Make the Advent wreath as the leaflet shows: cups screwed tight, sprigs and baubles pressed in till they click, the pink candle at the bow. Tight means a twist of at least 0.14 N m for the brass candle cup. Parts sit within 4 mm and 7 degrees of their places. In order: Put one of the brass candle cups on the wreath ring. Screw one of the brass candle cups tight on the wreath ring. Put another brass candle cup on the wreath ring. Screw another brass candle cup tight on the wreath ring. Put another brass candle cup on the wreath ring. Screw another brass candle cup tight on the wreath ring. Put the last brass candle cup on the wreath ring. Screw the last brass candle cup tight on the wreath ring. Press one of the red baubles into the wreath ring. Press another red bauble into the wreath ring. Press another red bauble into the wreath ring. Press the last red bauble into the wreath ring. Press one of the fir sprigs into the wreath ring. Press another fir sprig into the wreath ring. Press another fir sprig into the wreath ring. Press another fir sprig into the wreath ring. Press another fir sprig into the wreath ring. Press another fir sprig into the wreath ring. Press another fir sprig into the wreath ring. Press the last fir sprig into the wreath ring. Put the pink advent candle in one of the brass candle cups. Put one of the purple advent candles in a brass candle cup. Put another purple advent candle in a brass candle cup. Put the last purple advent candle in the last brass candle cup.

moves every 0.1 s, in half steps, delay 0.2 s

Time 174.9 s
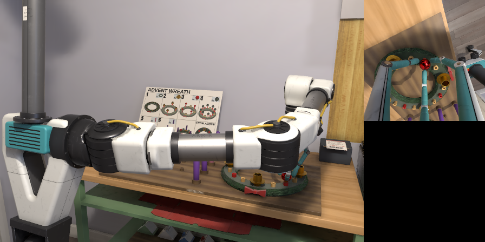C515 R587612497496600501403496475038t500475699i522513699m478513699e550558419

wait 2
R497480501501500498500
R496458500
R479428509500500496500
R454406518500498496500
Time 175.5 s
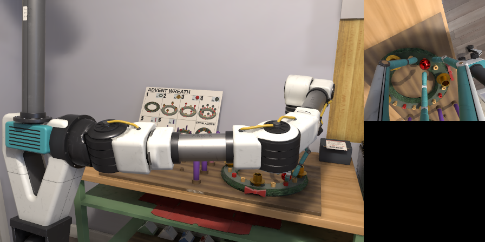C515 R587611497496600501403496475046t500471699i526515699m475515699e550558419

R419406534500498494500
R389420550500496494500
R368444559
R360460564498496499500e502482548
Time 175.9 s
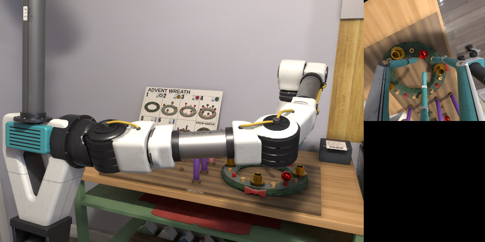C515 R581598500498600501403499474046t500471699i526515699m475515699e551555421

R357472565499496502500e500480554
R357480565499496502500e499480562
R356488562499496502500e497482561
R356492562499496502500
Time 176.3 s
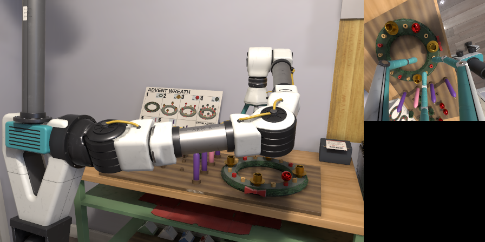C515 R558590511501600501404501472046t500471699i526515699m475515699e551552429

R355494564499494502500
R354494566
R355500564502494501500
R355508564e477482588
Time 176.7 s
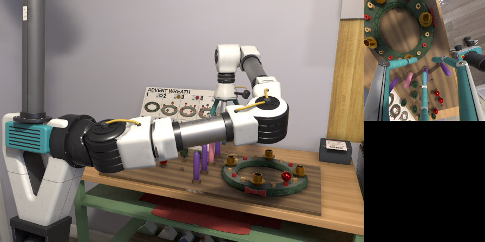C515 R534588523500600500405501469046t500471699i526515699m475515699e550548442

R357516561502496501500
R359524560499496502500
R363538557499496502500
R369550557501496503500
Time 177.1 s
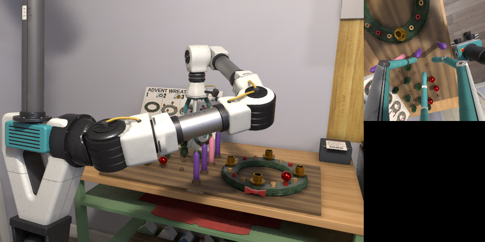C515 R510589535501600501406501467046t500471699i526515699m475515699e546544459

R387564549502496501500
R409574539502496501500
R440574525502496501500
R467564512502496501500
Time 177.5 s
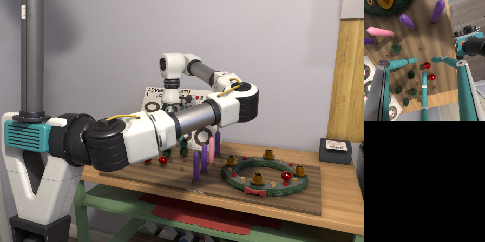C515 R488598545500600500406500465046t500471699i526515699m475515699e539545476

R486542503
hold
hold
hold
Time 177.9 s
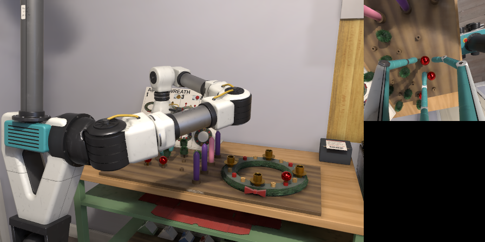C515 R480609549500600501407501463046t500471699i526515699m475515699e537550482

R496516498
R496534498e506512496
R496542498
R498532499
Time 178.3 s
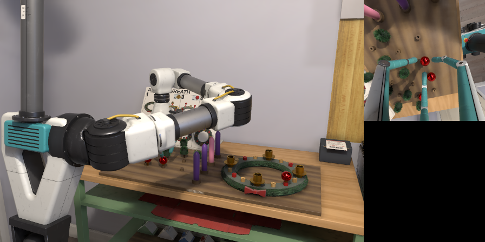C515 R480611549500600501407500462046t500471699i526515699m475515699e537550482

R496516498
hold
hold
hold
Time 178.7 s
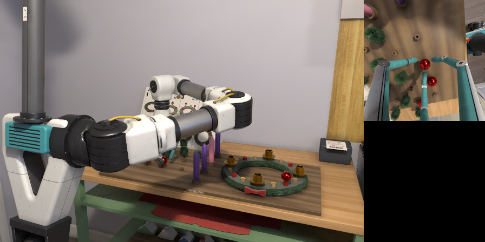C515 R480617548500600501407500462046t500471699i526515699m475515699e538552482

R498498499
hold
hold
R498498499
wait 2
Rt500504500i495498500m504498500
R498498499t500510500i490495500m509495500
Rt500502500i496498499m503498499
Rt500508498i489493497m511493497
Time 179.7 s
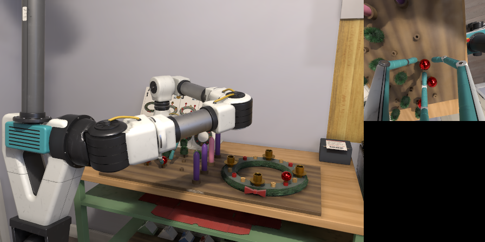C515 R480617548500600501407500462044t500472699i525514699m476514699e538553482

Rt500503501i497498501m502499501
Rt500497501i502501501m497502501
Rt500504499i493496498m506496498
Rt500512496i484491494m516491494
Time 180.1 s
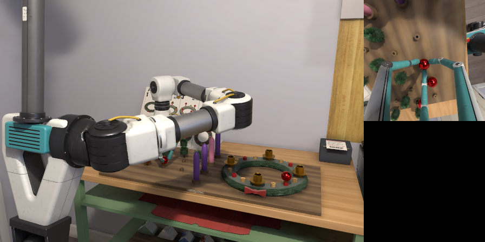C515 R480617548500600501407500462028t500479699i517510699m483510699e538553482

Rt500514496i483490494m517490494
Rm516491495
hold
Ri483490494m516490495
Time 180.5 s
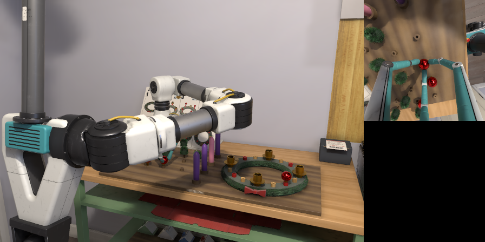C515 R480617548500600501407500462026t500479698i516509699m484510698e538553482

Rt500513496m517490494
Ri483489493
Rt500514496i482489493m518490493
Rm518489493
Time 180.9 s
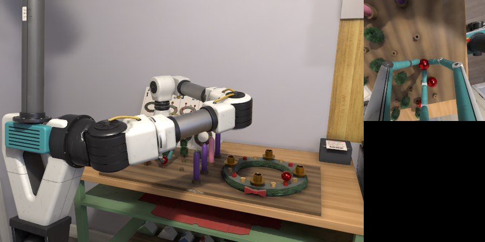C515 R480617548500600501407500462026t500480698i516509699m484510699e538553482

R498486499i481488493m519488493
R501462498t500515495
R509428499501500498500i480488492m520488492
R525396497503500497500
R554386494
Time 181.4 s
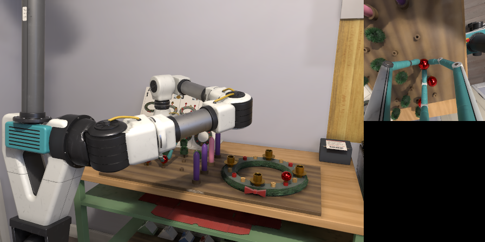C515 R480616548500600501407500462025t500480698i515509699m484509699e538552482

R589392493t500516495i479487491m521487491
R620418491501500498500i478486491m522487491
R640444490t500517495e530488432
R650466487m523487491
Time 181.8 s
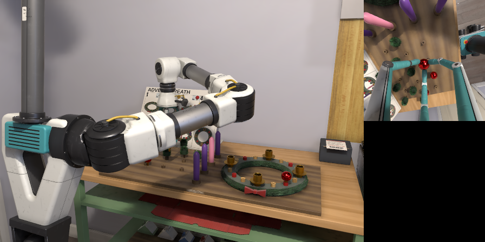C515 R489598548501600502407502462025t500480698i515509699m484510699e539545477

R655482485
R655492485
R656500488
R656502488
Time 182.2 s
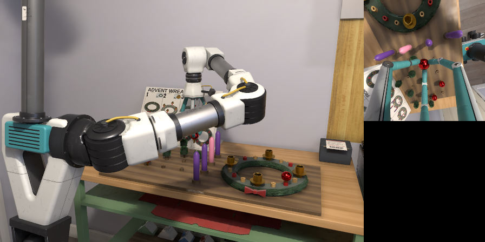C515 R514591546501600503407502462025t500480698i515509699m484510699e544544465

R657506486
R655510485
R655518485
R653522484502498496500i477487490m522485490e504506491
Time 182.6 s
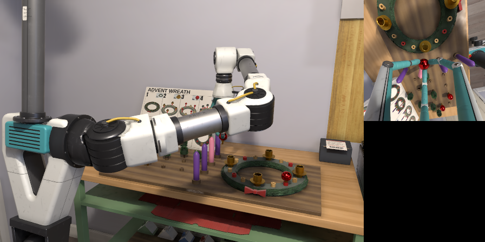C515 R542591543501600502407502462025t500480698i515509699m484510699e547546458

R653526484e500502500
R653526484
R652526486
R643528487
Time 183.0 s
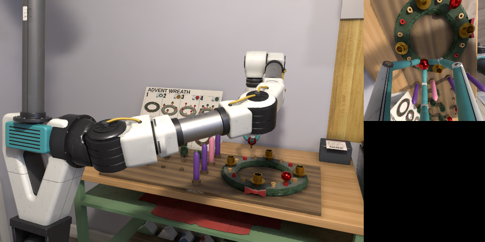C515 R569595540501600502408502462025t500480698i515509699m484510698e548547456

R628532487
R599536490
R561538494
R529532499
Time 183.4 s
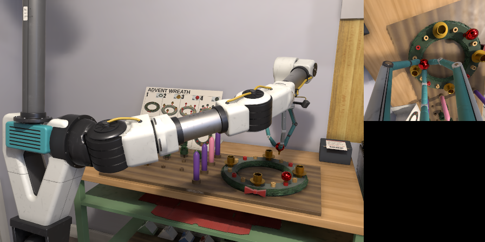C515 R595601538501600503408502461025t500480698i515509698m484509698e546547463

hold
hold
R496498498
hold
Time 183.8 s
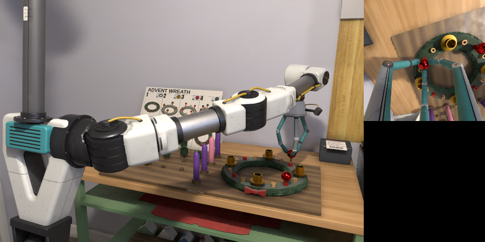C515 R604607537502600503408502461025t500480698i515509698m484509698e544549468

hold
R494498500t500516495i478486490
R492500499
R492504499
R493508497
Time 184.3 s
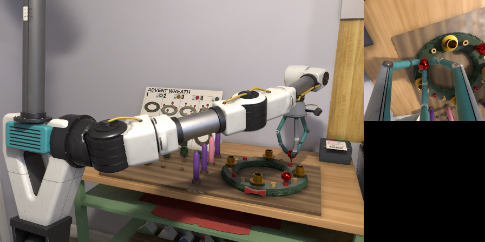C515 R604607537502600503408503461025t500480698i515509698m484509698e544549468

R494510498
R494510498
R497510497
R495510496
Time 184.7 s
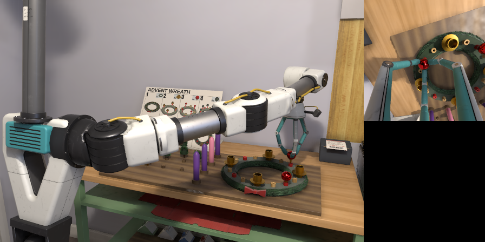C515 R603609537502600503408503461025t500480698i515509698m484509698e545550467

R495510496
R495510496
R494510498
R494512498
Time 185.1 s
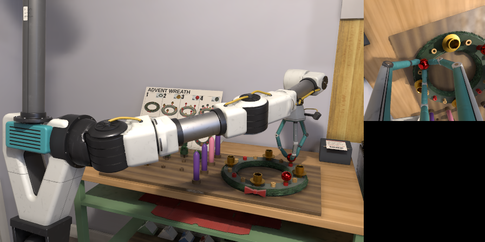C515 R603611537502600503408503462025t500480698i515509698m484509698e545551466

R496498498
hold
Ri479487491
hold
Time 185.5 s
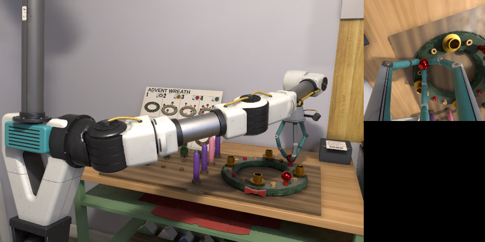C515 R603611537503600503408504462025t500479698i515509698m484509698e545552466

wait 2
Rt500513497i483489494m518488493
R496498498t500505499i493496498m507495498
Rt500499500i501500500m499500500
Rt500499500i501500500m499500500
R496498498t500498500i501500500m499501500
Rt500498500i501500500m499501500
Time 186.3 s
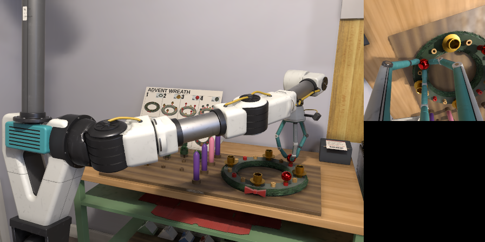C515 R603611537502600503408503461028t500478698i517510699m483510699e545552466

R496496498t500495500i505502500m495502500
Rt500495501i509504500m492504500
Rt500496501m494503500
Rt500498501i503502501
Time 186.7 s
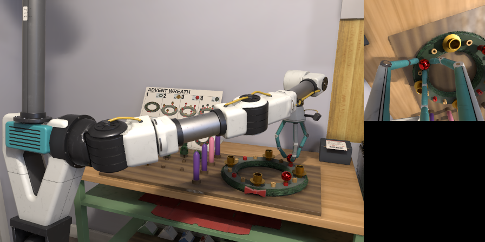C515 R603612537502600503408503461037t500474698i521512699m479512699e545552466

Rt500498500i500501500
Rt500499500
R494492498m499500501
R494474498499500502500
R492450499
R467424502497498501500
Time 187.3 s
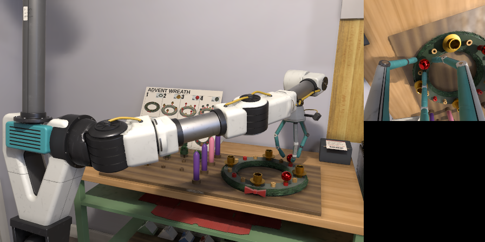C515 R603611537502600503408503461047t500470699i525515699m474515699e545552466

R434408503497494501500
R396414505497492503500
R367432509497490503500
R350456513497490503500
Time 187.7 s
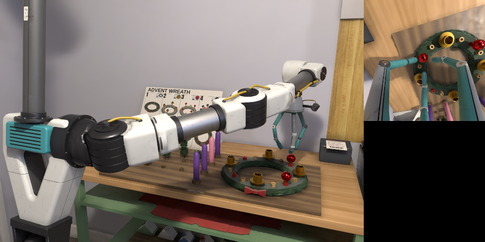C515 R599601538501600502408502460047t500470699i525515699m474515700e544547467

R340468517499490502500
R337478518499490502500
R335484517499488502500
R335490517498488504500
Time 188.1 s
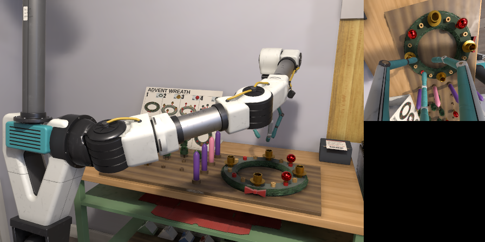C515 R576591540501600501411501455047t500470699i525515699m474515700e546545460

R337494518498488504500e494500519
R340498517498488504500e492500525
R341500515499488502500e490500530
R341504513499486502500e486490535
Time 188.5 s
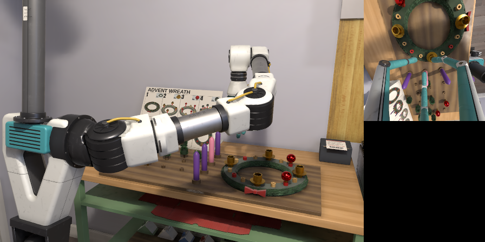C515 R548590544501600501414501449047t500470699i525515699m474515700e546546460

R341506513501486503500e482482538
R340508513501488503500e478480543
R338512510499488502500
R336520511499488502500
